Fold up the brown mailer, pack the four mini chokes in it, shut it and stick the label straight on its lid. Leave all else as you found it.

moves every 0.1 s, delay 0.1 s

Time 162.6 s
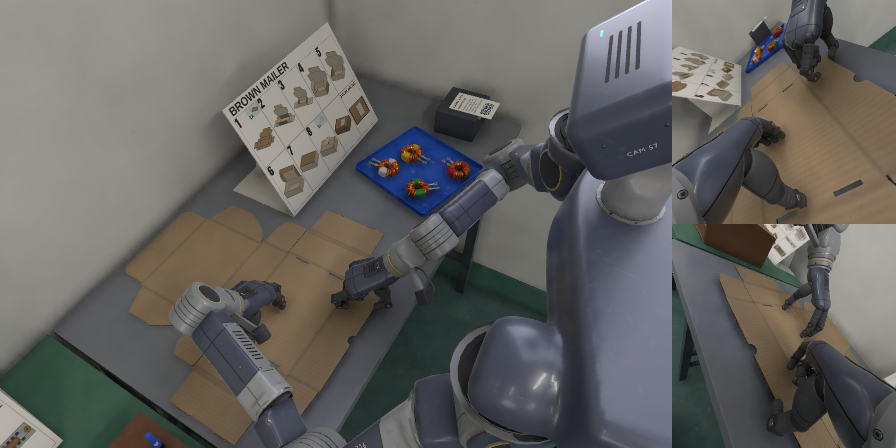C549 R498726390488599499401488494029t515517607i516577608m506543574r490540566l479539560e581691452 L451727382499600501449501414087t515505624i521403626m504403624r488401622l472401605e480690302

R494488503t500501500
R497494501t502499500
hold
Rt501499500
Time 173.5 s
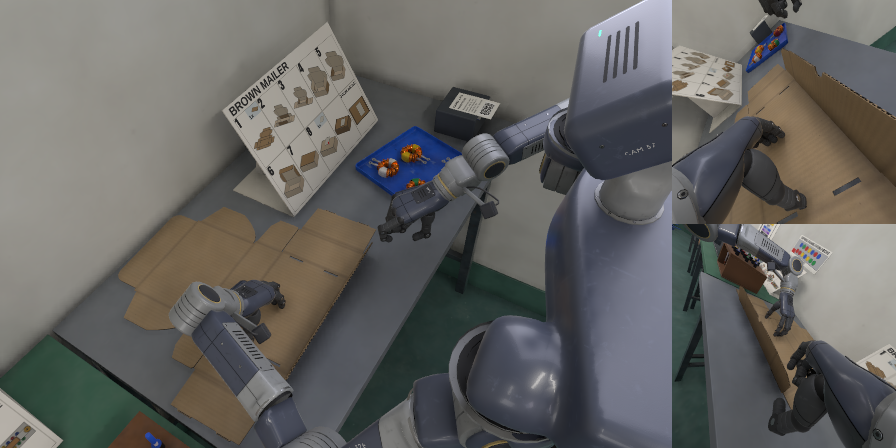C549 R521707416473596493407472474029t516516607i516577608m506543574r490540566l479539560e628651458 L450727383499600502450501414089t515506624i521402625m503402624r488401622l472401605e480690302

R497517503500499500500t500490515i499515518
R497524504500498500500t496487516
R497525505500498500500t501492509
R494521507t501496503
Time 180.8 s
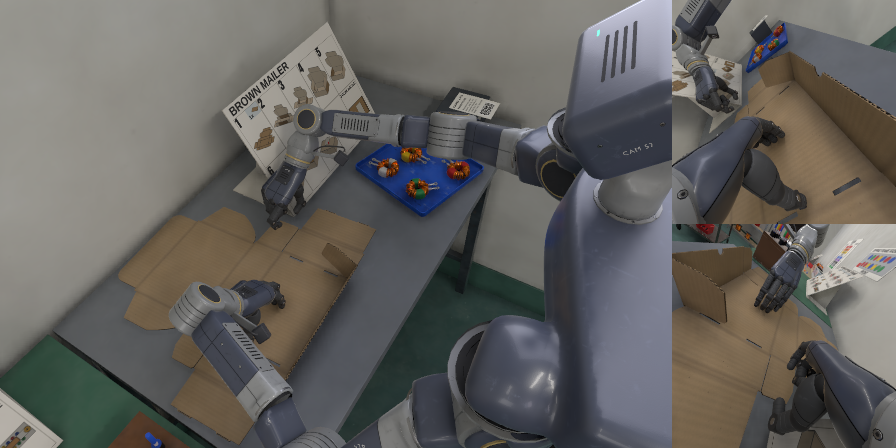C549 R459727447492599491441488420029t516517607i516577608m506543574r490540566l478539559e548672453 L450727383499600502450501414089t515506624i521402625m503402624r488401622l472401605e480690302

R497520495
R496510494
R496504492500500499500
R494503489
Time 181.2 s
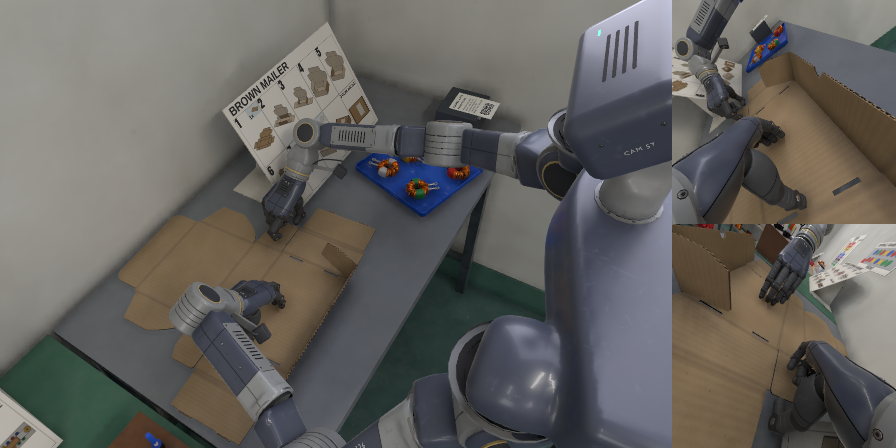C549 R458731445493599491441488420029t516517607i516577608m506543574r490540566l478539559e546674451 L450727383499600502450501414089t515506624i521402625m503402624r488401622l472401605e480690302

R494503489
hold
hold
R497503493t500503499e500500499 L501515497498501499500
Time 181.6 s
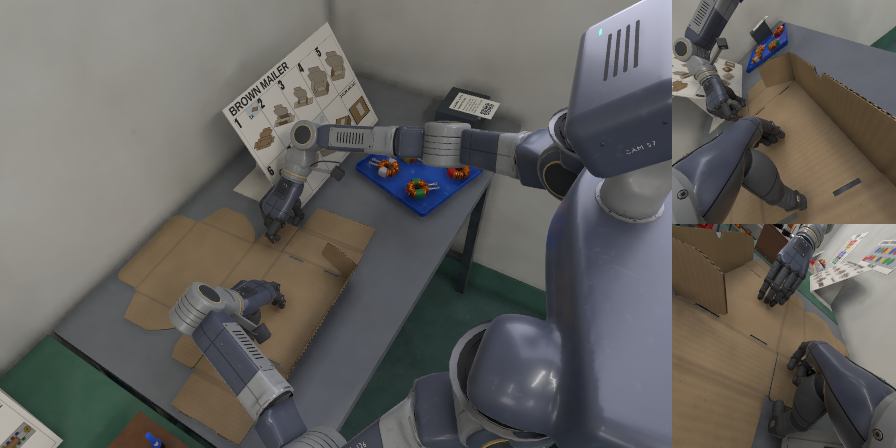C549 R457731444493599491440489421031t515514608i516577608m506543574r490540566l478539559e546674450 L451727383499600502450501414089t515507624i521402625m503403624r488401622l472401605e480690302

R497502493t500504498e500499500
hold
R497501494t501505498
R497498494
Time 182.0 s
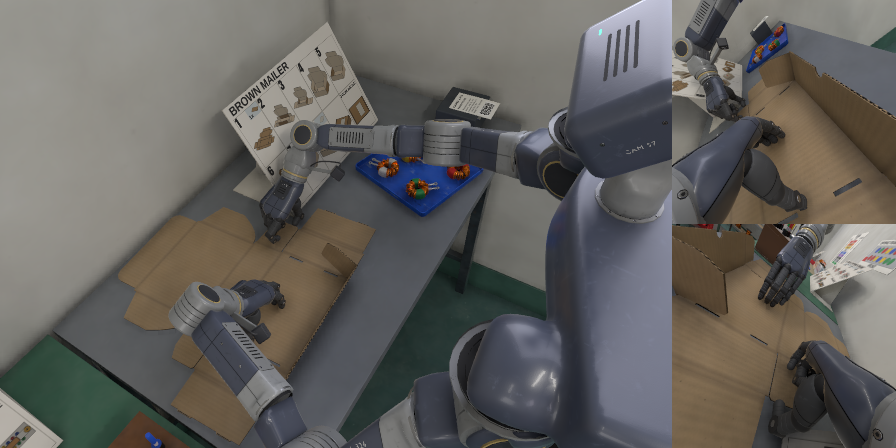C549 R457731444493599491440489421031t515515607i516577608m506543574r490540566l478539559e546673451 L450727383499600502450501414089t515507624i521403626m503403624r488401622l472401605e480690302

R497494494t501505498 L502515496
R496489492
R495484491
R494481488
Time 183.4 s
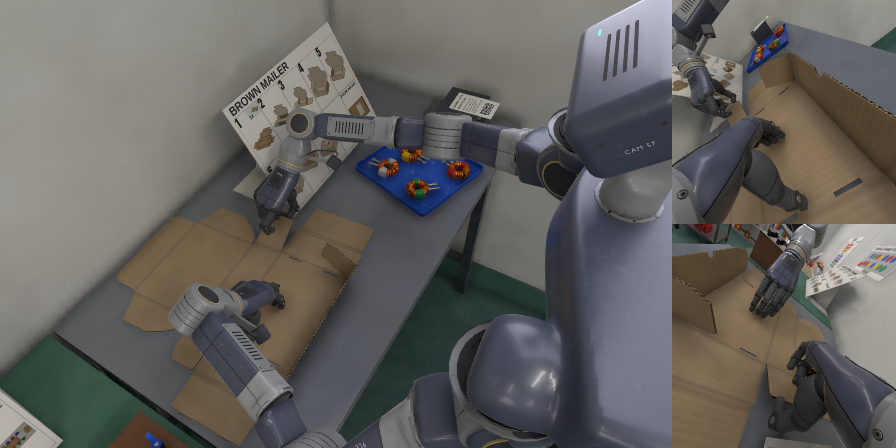C549 R455721442493599491440489421028t516517606i516577608m506543574r490540566l478539559e545670452 L450727382499600502450501413089t516508624i521403626m503404624r488401622l472401605e480690301

R484485471t501502499
R484489469499499500500e490494495
R482498468e488496492
R481506468
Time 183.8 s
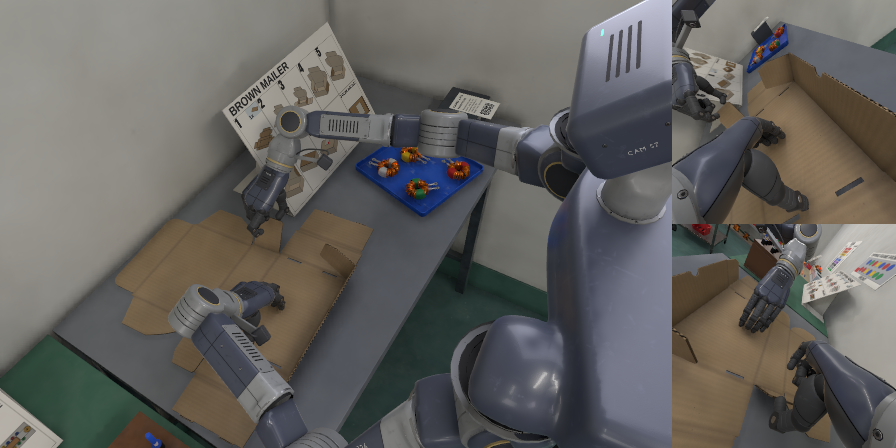C549 R450712431492599491441488420025t516520605i516577608m506543574r490540566l478539559e541666450 L451727382500600502450502413089t517508623i521404626m503405624r488401622l472401605e480690301

R482515468t501497501
R483522469t501495502
R485528473t500493502
R485524475t500496501
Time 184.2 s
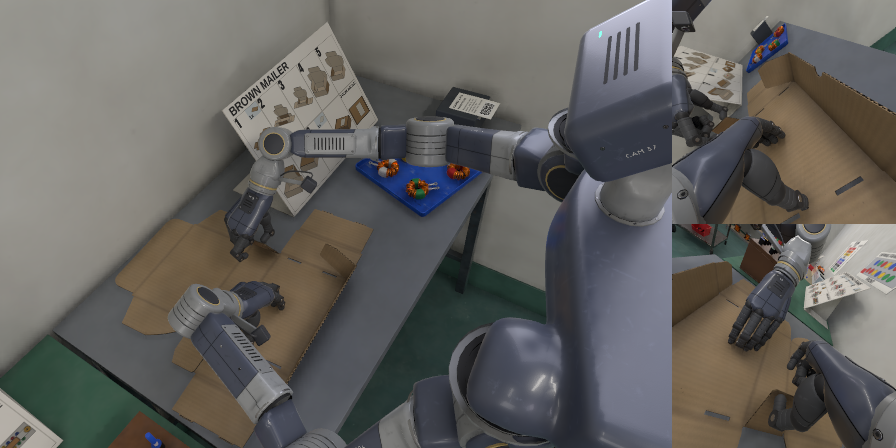C549 R442718416493599491441489420027t517518606i516577608m506543574r490540566l478539559e534669442 L450727382500600502450501413089t517508624i521403626m503404624r488401622l472401605e480690301

R490523482
R494520489t500498500
R497512496
R500501501
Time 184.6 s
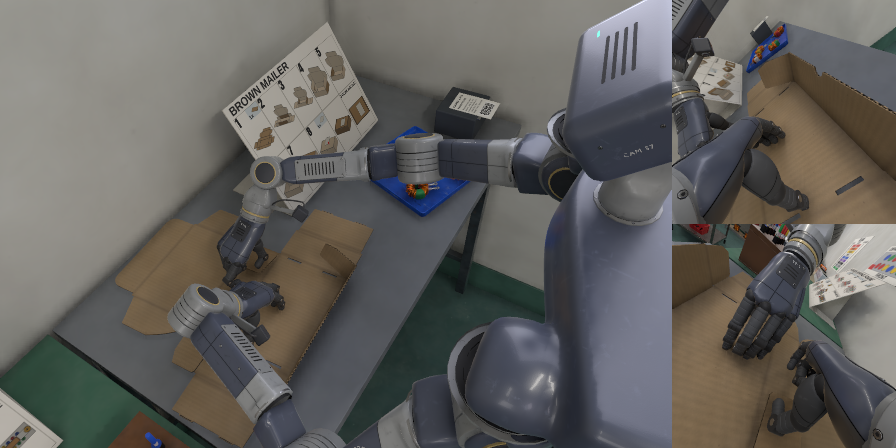C549 R439728410493599490441488420030t517515607i516577608m506543574r490540566l478539559e531671437 L450727382500600502450501414089t517508624i521403626m503404624r488401622l472401605e480690301

R505486509t499500500e507494512
R511475517t499500499e512491520
R515475524t499501499e515493520
R517481528e517495518
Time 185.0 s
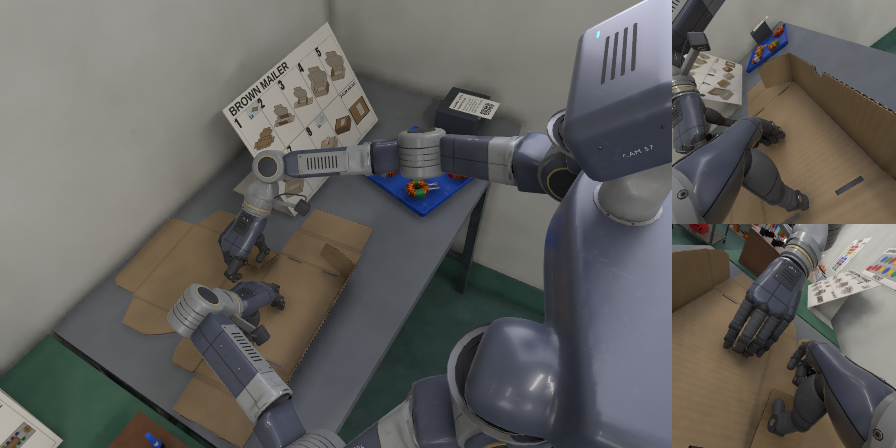C549 R442720415493599491441488420030t516515607i516577608m506543574r490540566l478539559e535669444 L450727382500600502450501414089t517508624i521403626m503404624r488401622l472401605e480690301

R518481528t500501500e515495517
R519478524499500500500e517495517
R522474516499504501500e526497521
R526473510499509500500
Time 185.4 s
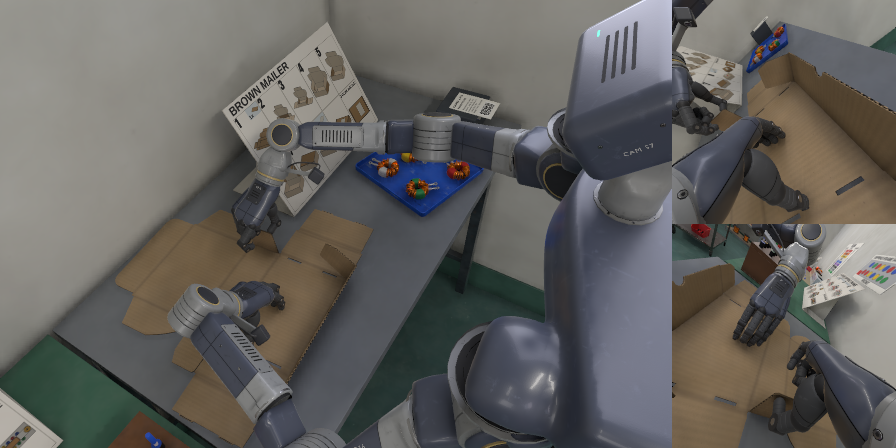C549 R449711426492599490440487421029t516517607i516577608m506543574r490540566l478539559e545667453 L450727382500600502450502414089t517508624i521403626m503404624r488401622l472401605e480690301

R528483505499513500500
R528494502500516499500
R528499500500517499500
R528499500500517500500e538506510
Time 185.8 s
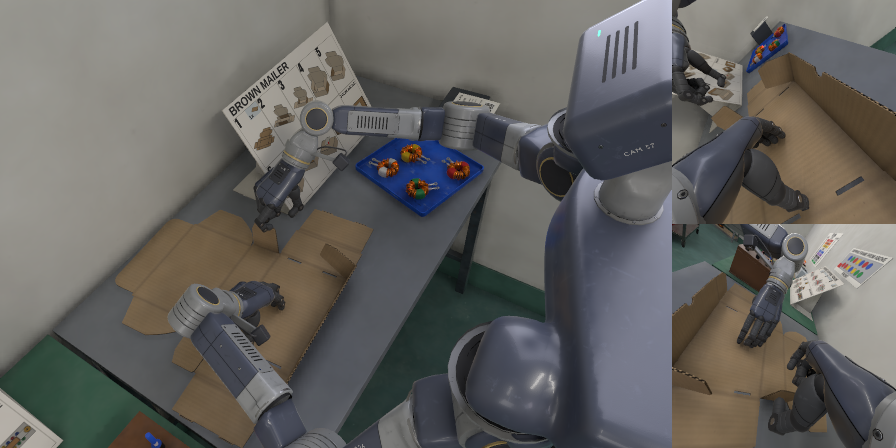C549 R462704429490599492425487436029t516517607i516577608m506543574r490540566l478539559e562670461 L450727382500600502450502414089t517508623i521403626m503404624r488401622l472401605e480690301

R528500500499517500500
R528500500499517499500
R528500501500517499500
R528501501500517499500
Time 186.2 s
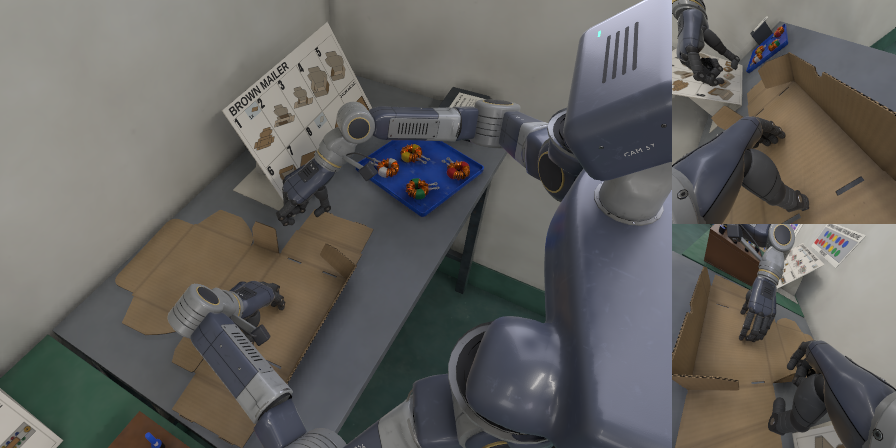C549 R475704430488599494410487458029t516517607i516577608m506543574r490540566l478539559e578673464 L450727382500600502450502414089t517508623i521403626m503404624r488401622l472401605e480690301

R529503502500517499500
R531506502500517499500e533507495
R535513503500516499500
R538521504500513499500
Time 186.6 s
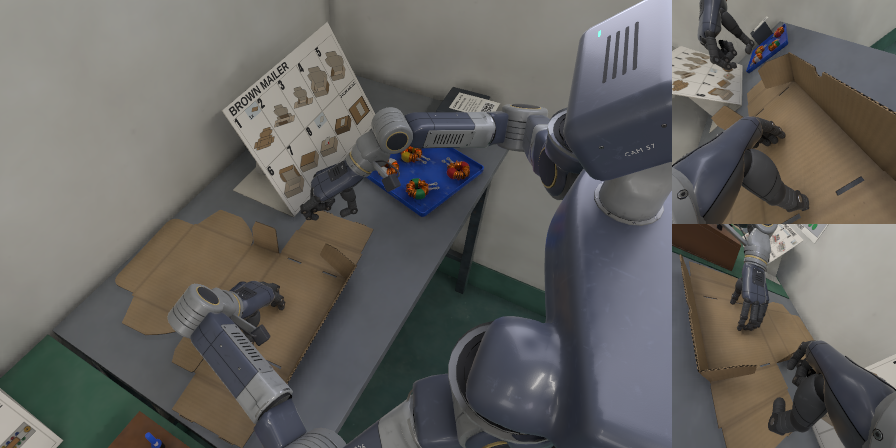C549 R488706431487599498402487483029t516517607i516577608m506543574r490540566l478539559e594678461 L450727382500600502450502414089t517508623i521403626m503404624r488401622l472401605e480690301

R537529504500508499500
R532532504500504499500
R518520502
R505507500
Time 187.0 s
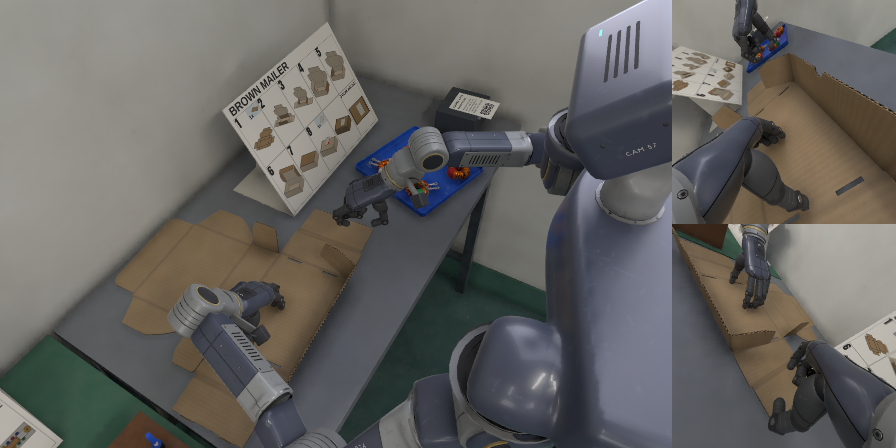C549 R504718434488599499401488494029t516517607i516577608m506543574r490540566l478539559e610685452 L450727382500600502450502413089t517508623i521403626m503404624r488401622l472401605e480690301

hold
hold
hold
hold
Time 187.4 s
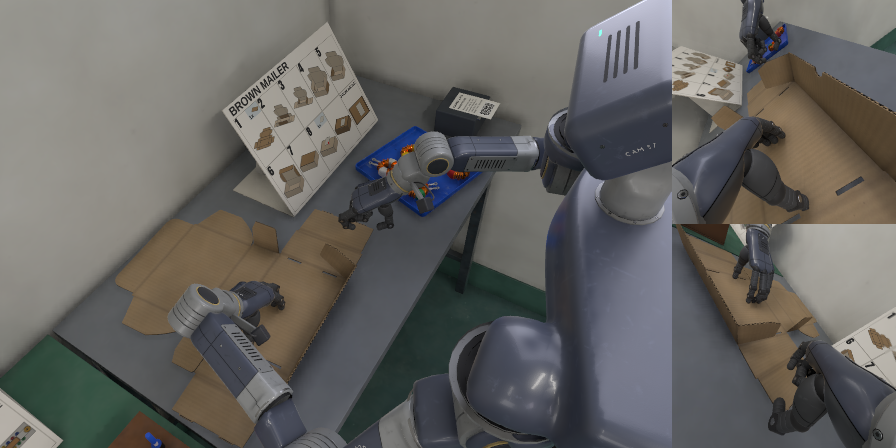C549 R504718434488599499401488494029t516517607i516577608m506543574r490540566l478539559e610685452 L450727382500600502450502413089t517508623i521403626m503404624r488401622l472401605e480690301

hold
R498511501
R496521502500499500500e501504497
R495525503
R496524503500499500500
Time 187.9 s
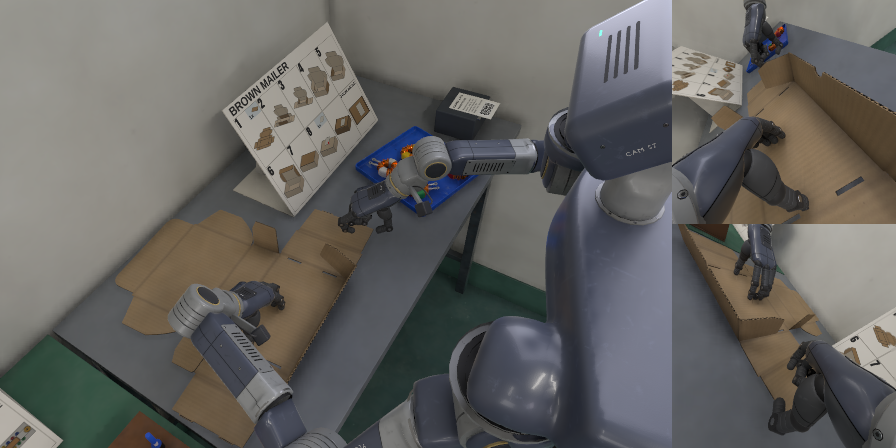C549 R503724434488599499401488493029t516517607i516577608m506543574r490540566l478539559e610687451 L450727382500600502450502413089t517508623i521403626m503404624r488401622l472401605e480690301

R497520502
R497515503
R494508504
R491504505
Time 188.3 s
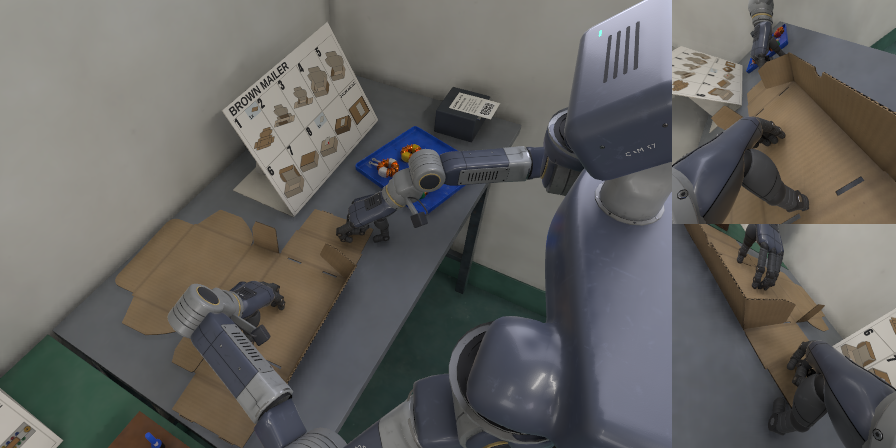C549 R502731435488599499401488492029t516517607i516577608m506543574r490540566l478539559e609688450 L450727382500600502450502413089t517508623i521403626m503404624r488401622l472401605e480690302

R490504506
R491504506
R493504504t499500500
hold
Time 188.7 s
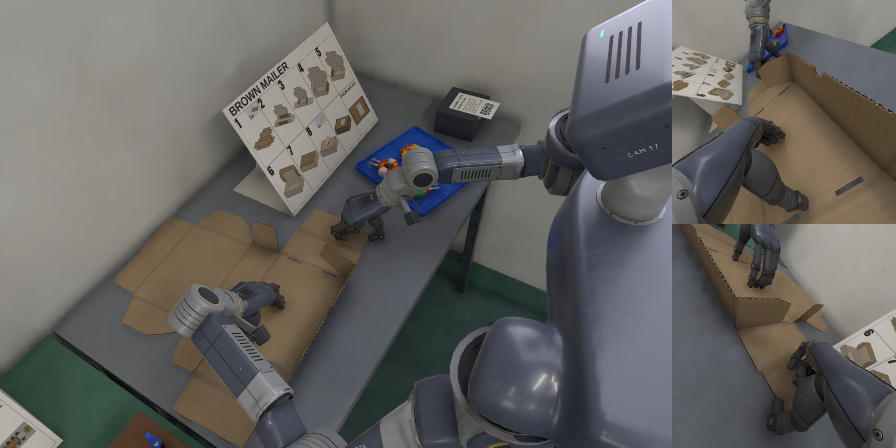C549 R499731437489599499401489492030t518515607i516577608m506543574r490540566l478539559e606688452 L450727382499600502450502413089t517508623i520403626m503404624r488401622l472401605e480690302

R497503501t497502499
R498502501t496502499
Rt496503499
R498501501t496503499
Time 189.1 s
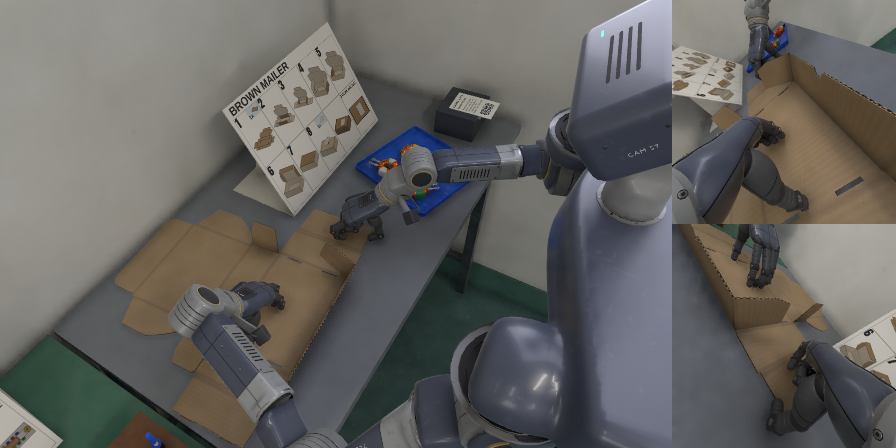C549 R498731437489599499401489492030t518515607i516577608m506543574r490540566l478539559e606688452 L450727382500600502450502413089t517508623i520403626m503404624r488401622l472401605e480690301

R498498501500500503500t496503499
R499494501500500505500
R498491501500500505500
R497490500500500505500
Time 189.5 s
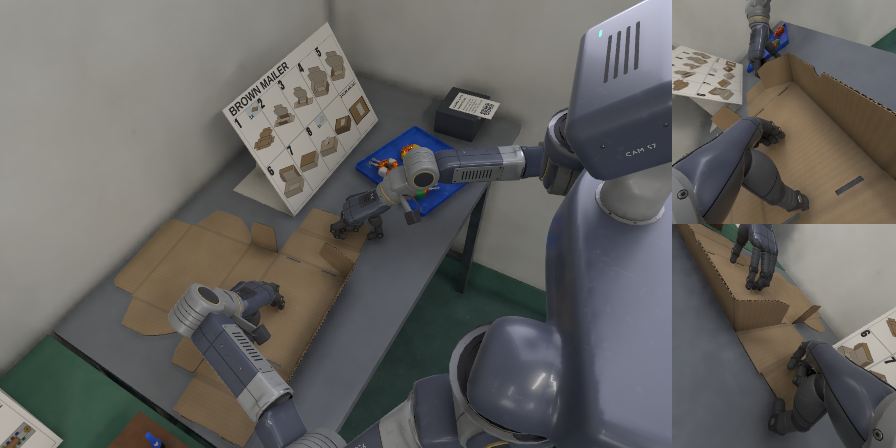C549 R498729437484599499402484493029t516516607i516577608m506543574r490540566l478539559e609688450 L450727382499600502450502413089t517508624i520403626m503404624r488401622l472401605e480690301

R497489499500499505500
R497488498500498505500
R497488498500498504500
R496488497500498503500
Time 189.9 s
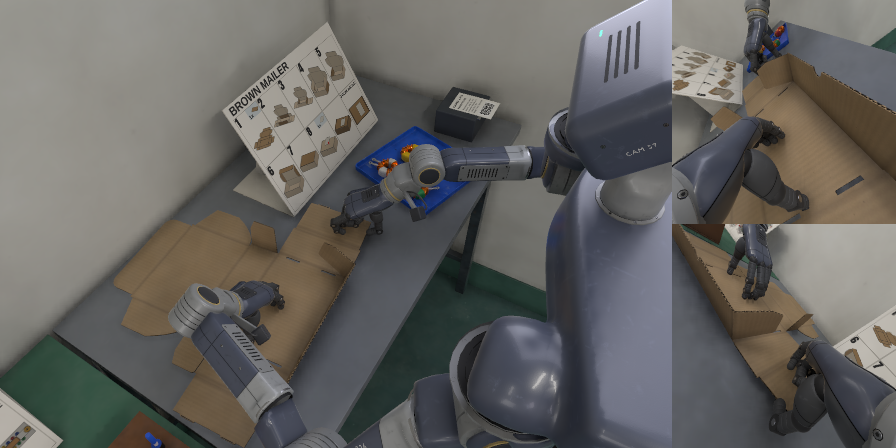C549 R498725437478597498403478491029t515516607i516577608m506543574r490540566l478539559e611688450 L450727382499600502450501413089t517508624i520403626m503404624r488401622l472401605e480690301

R495487497500498503500t499503498
R495486496500498503500
R494485494500497502500
R494485494500496502500
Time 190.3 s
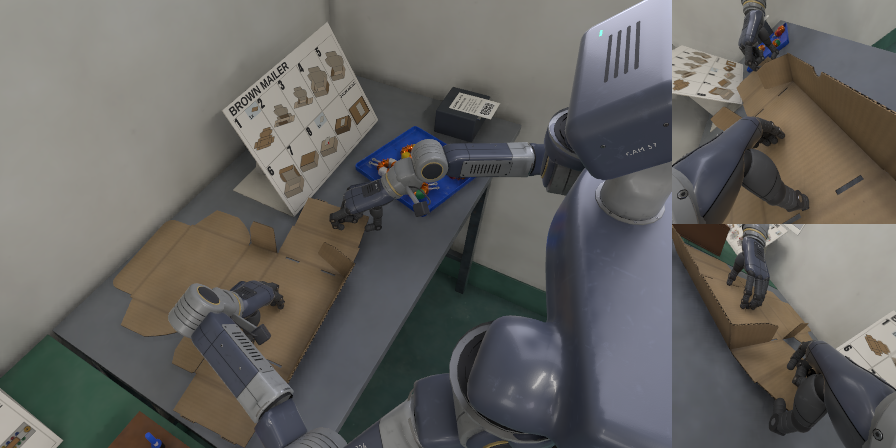C549 R497720435474597497404474489029t515517607i516577608m506543574r490540566l478539559e610687451 L450727382499600502451501413089t518508624i520403626m502404624r488401622l472401605e480690301

R496491496t501500500
Rt501498501
Rt502497501
hold
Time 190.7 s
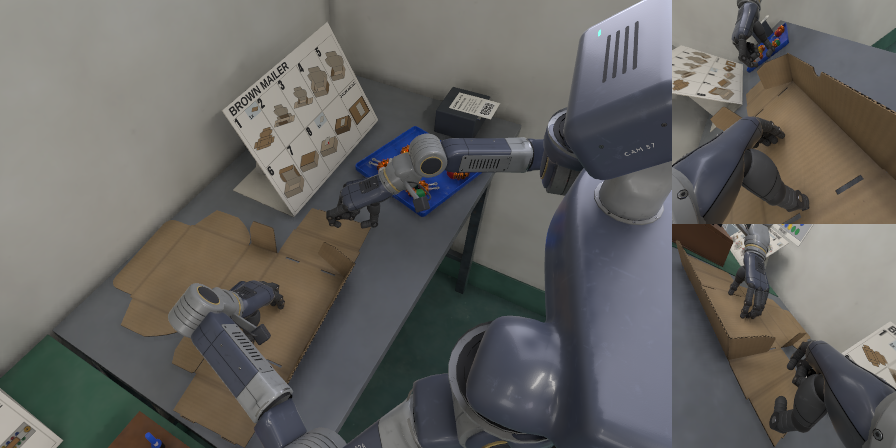C549 R495716434473596497405473486028t515518606i516577608m506543574r490540566l478539559e609686452 L450727382499600502450501413090t518508624i520403626m503404624r488401622l472401605e480690301

hold
R505512502500502495500e500496503
R511523505500503489500e499496504
R511526507501503489500e498500501
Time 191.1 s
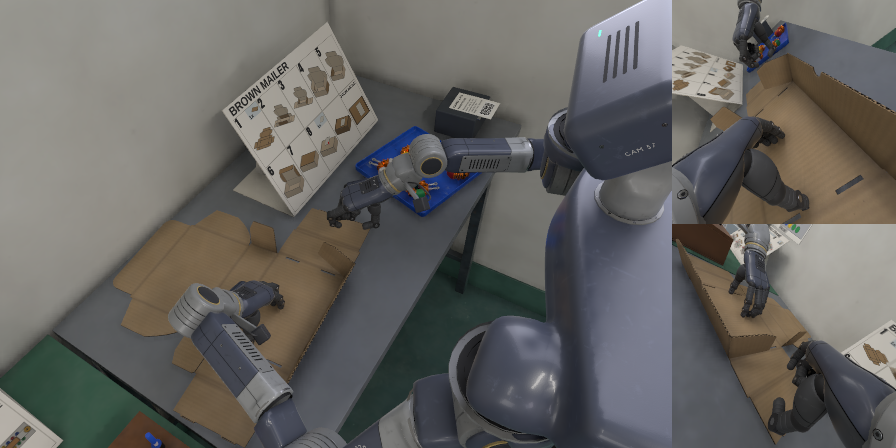C549 R497720435478598497403478488029t516516607i516577608m506543574r490540566l478539559e609685453 L450727382499600502450501413090t518508624i520403626m503404624r488401622l472401605e480690301

R508524506501502492500e498501500
R503521504
R498518502
R495510502500501499500
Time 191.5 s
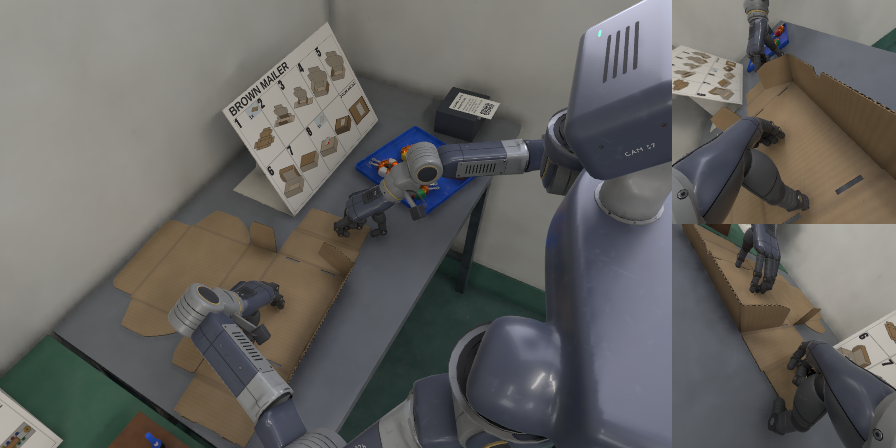C549 R500730437487599499401487490029t516516607i516577608m506543574r490540566l478539559e609686452 L450727382499600502450501413090t518508624i520403626m503404624r488401622l472401605e480690301

R494503503
R492502504
R492502504t499500500
R495502502
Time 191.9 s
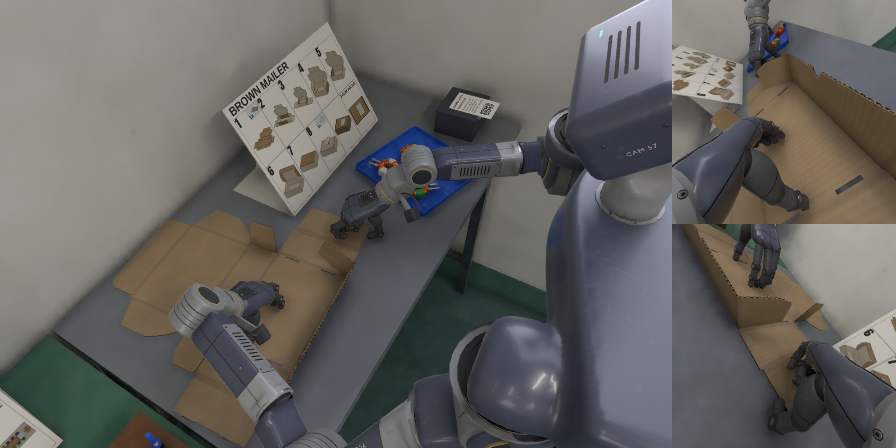C549 R498731438489599499401489491029t517516607i516577608m506543574r490540566l478539559e605686453 L450727382499600502450501413090t517508624i520403626m503404624r488401622l472401605e480690301

hold
R498501501
R499500501
Rt498501500
Rt498502500
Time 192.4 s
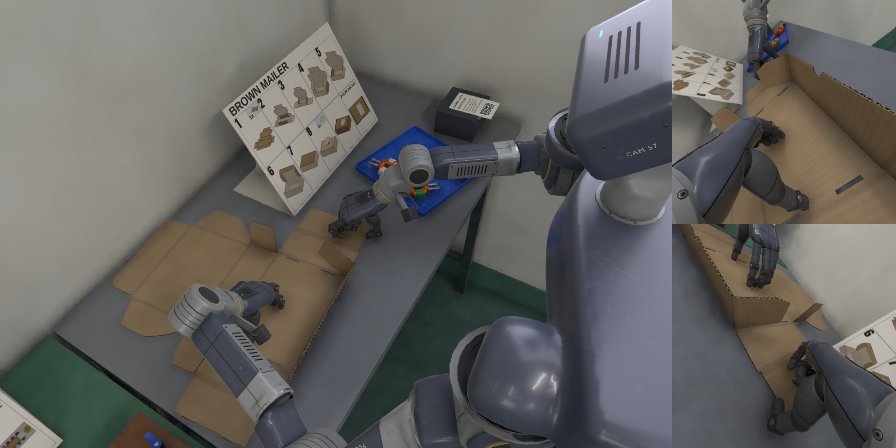C549 R498731438489599499401489491030t517516607i516577608m506543574r490540566l478539559e605686453 L450727382499600502450501413090t517508624i520403626m503404624r488401622l472401605e480690301

R498497501
R498495501t497502499
hold
hold
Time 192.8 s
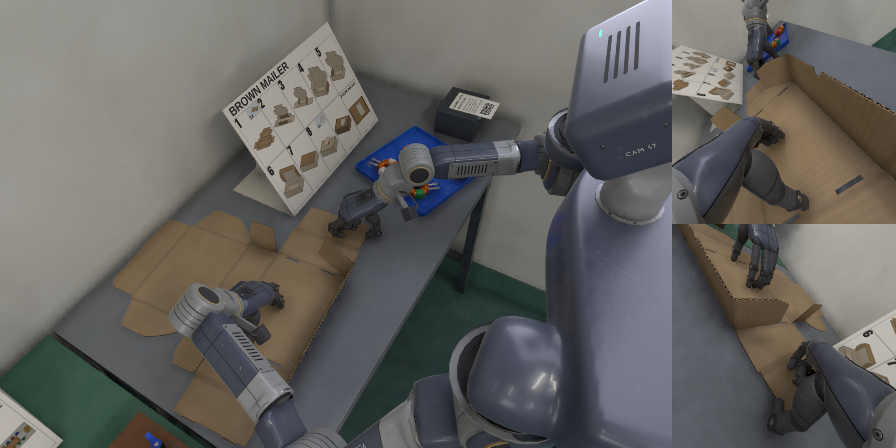C549 R498730438489599499401489491030t517516607i516577608m506543574r490540566l478539559e605686454 L450727382499600502450501413090t517508624i520403626m503404624r488401622l472401605e480690301

hold
R498496501501499501500
R498493500500499502500
R498491500500500503500
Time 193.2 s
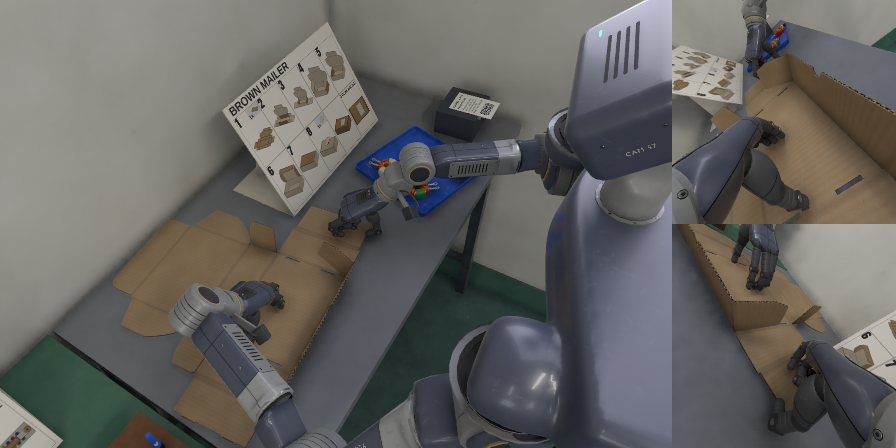C549 R497729438487599499401487490030t516516607i516577608m506543574r490540566l478539559e606686454 L450727382499600502450501413090t517508624i520403626m503404624r488401622l472401605e480690301

R497491500500500503500t497502498
R497491499500499503500
R497491499500499503500t497503498
R497493499
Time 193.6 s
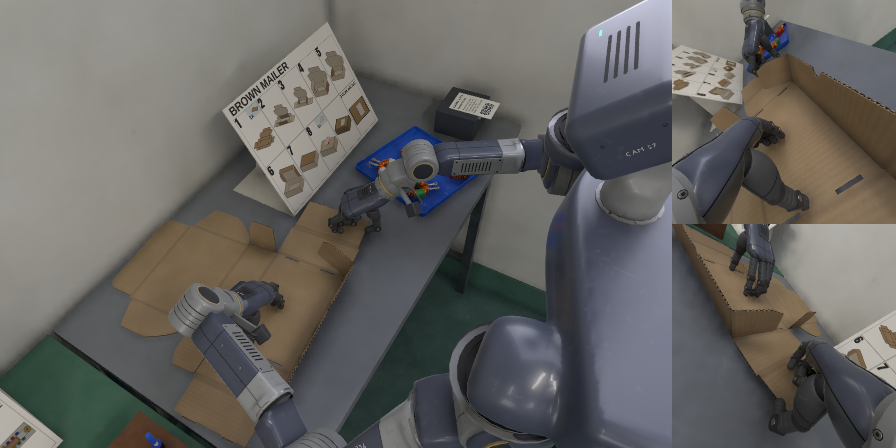C549 R497725438483599498402483490029t515516607i516577608m506543574r490540566l478539559e607686453 L450727382499600502451501413090t518508624i520403625m502404624r488401622l472401605e480690301

Rt499502498
hold
hold
R497493498500499502500
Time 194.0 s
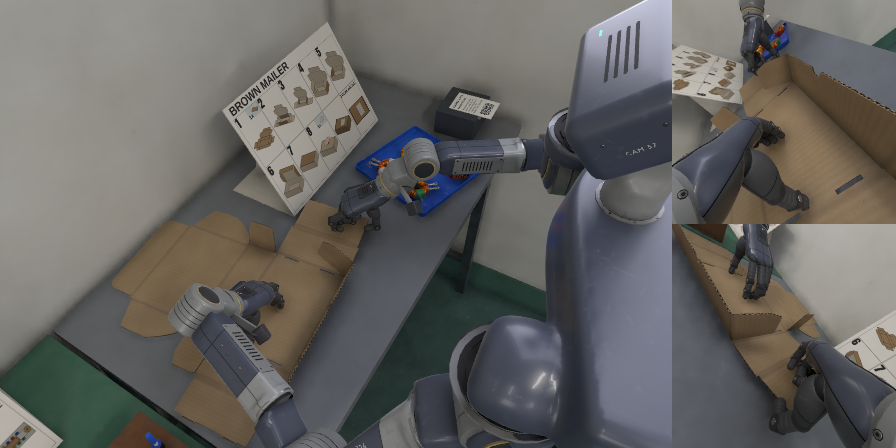C549 R497725438483599498402483490028t515517606i516577608m506543574r490540566l478539559e607686453 L450727382499600502451501413090t518508624i520403625m502404624r488401622l472401605e480690301

R496488497500498504500
R496485496500498505500t500501499
R496485495499497505500
R496484493499496505500
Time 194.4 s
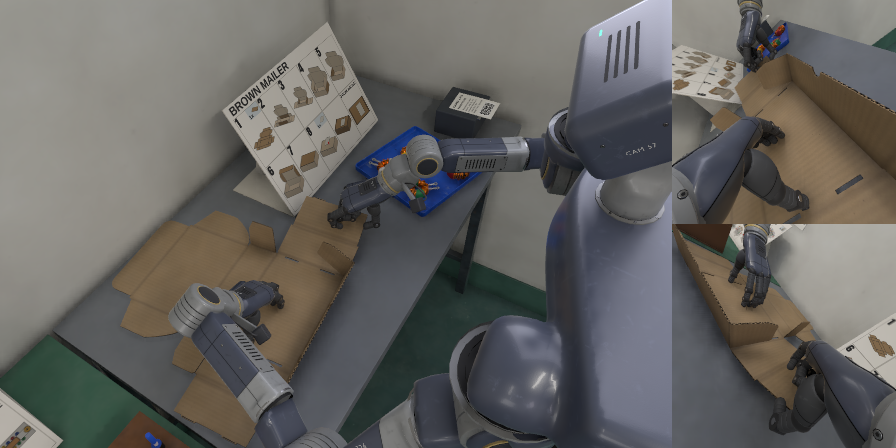C549 R496719436477597497404477487028t515517606i516577608m506543574r490540566l478539559e609685453 L450727382499600502451501413090t518508624i520403625m502404624r488401622l472401605e480690301

R495483492499495505500
R494482490499495504500e497492507
R493480488500495503500
R491479485500494503500t500500499
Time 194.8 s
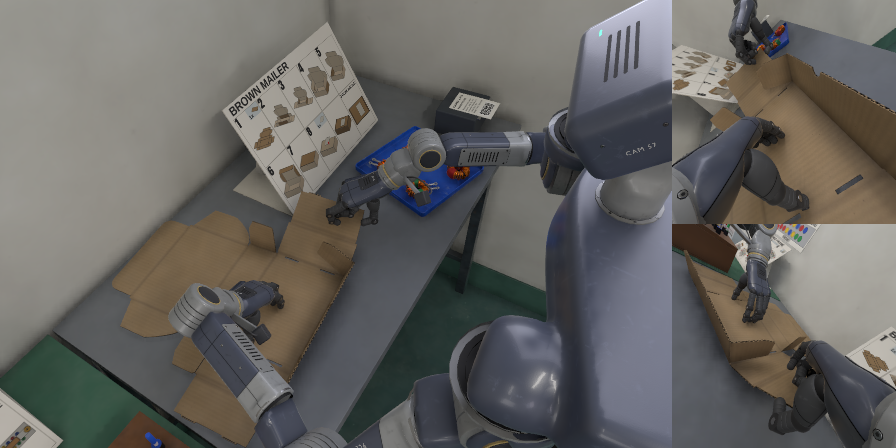C549 R495712432472596494406471480028t516517606i516577608m506543574r490540566l478539559e608682455 L450727382499600502451501413090t518508624i520403625m502404624r488401622l472401605e480690301

R490479483499493503500
R488479480499493502500
R486480477500494502500
R485482474499494503500
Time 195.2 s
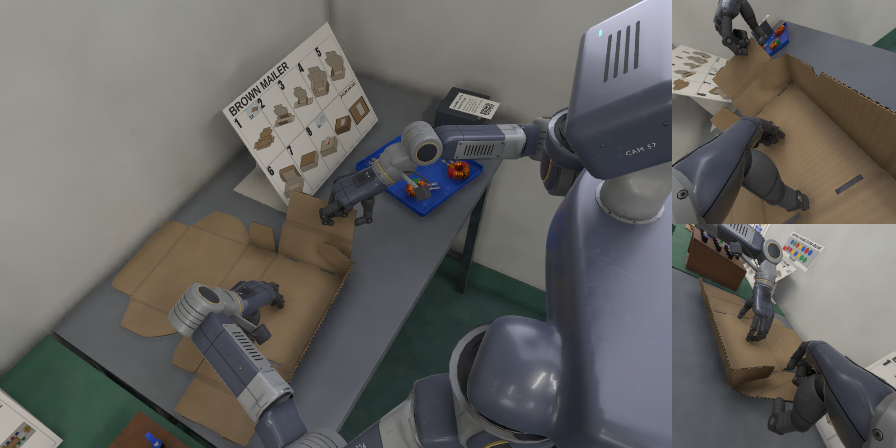C549 R490703423470595491410468471029t517516607i516577608m506543574r491540566l478539559e601680459 L450727382499600502451501413090t518508624i520403625m502404624r488401622l472401605e480690301

R485485473499493502500t499501499r499500500
R485490474499495501500e476496507
R487494477500497501500
R500496486501498499500t499501499
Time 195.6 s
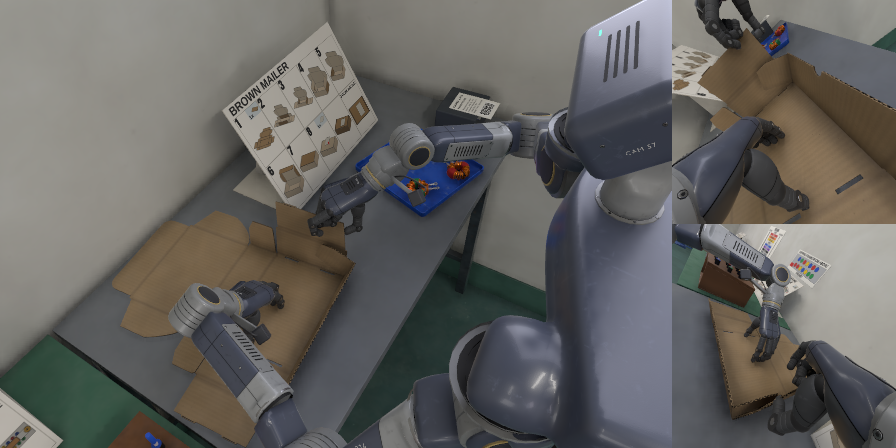C549 R486699412469594488412467465030t516516607i516577608m506544575r490540566l478539559e591679461 L450727382499600502451501413090t518508624i520402625m502404624r488401622l472401605e480690301

R511494494501500496500
R512483500501502494500
R506473503502503493500t500499500
R501481502
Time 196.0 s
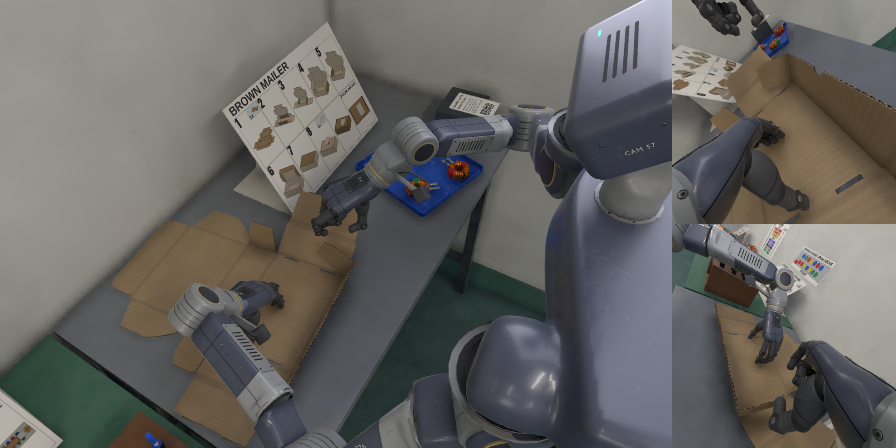C549 R490692412476597491409474466028t515518606i516577608m506544574r490540566l478539559e589673464 L450727382499600502451501413090t518508624i520402625m502404624r488401622l472401605e480690301

hold
hold
R500500499
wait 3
Rt501498504i500503506m500500504
Rt504491512i501512514m499505522
